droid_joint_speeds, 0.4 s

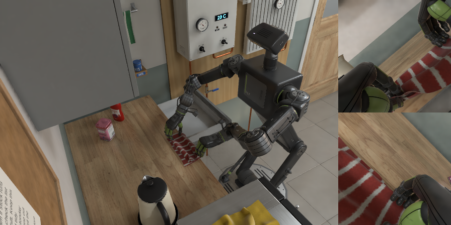R joints 48 41 -54 111 36 -77 45, 512 -153 931, 1 1 -100, 98 19 1, 39, tips 15 20 124, 21 74 125, 4 74 125, -12 75 122, -27 76 110. L joints 88 21 -127 123 -2 -87 121, 460 24 932, 52 -10 -85, -83 17 -53, 0, tips 16 -40 125, 24 -52 126, 3 -53 126, -12 -47 122, -28 -49 110. Torso joints 461. Base. Camera 936 880 2002, -28 -73 -62, -90 43 -9

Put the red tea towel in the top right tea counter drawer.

[-0.02, 0.00, -0.01, -0.02, -0.02, 0.03, 0.00, 0.59, 0.000, 0.000, 0.000, 0.000, 0.000, 0.000, 0.000, 0.000, 0.000, 0.000, 0.000, 0.000, 0.000, 0.000, 0.000, 0.00, 0.00, 0.00, 0.00, 0.00, 0.00, 0.00, 1.00, 0.000, 0.000, 0.000, 0.000, 0.000, 0.000, 0.000, 0.000, 0.000, 0.000, 0.000, 0.000, 0.000, 0.000, 0.000, 0.000, 0.000, 0.000, 0.000]
